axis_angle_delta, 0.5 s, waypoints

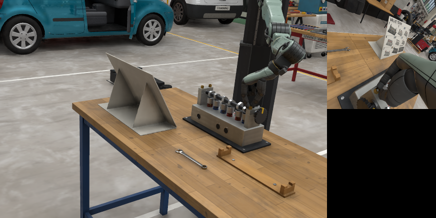R 791 -30 1043, 0 -1 -100, -22 -98 1, 0, tips 10 49 146, 22 66 150, 8 54 76, -14 51 68. Base. Camera 2314 -59 1549, -92 -20 -35, -23 97 7

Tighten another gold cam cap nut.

position: 0.4 0.2 0.0; rotation: 0.78 -0.23 0.58 0.6; gripper: 1.1; thumb: 1.1 -1.4 0.3; index: -0.1 1.2 0.0; middle: -0.1 -0.1 1.2; ring: 0.0 -0.3 1.2
base: 0.0 0.0 0.0
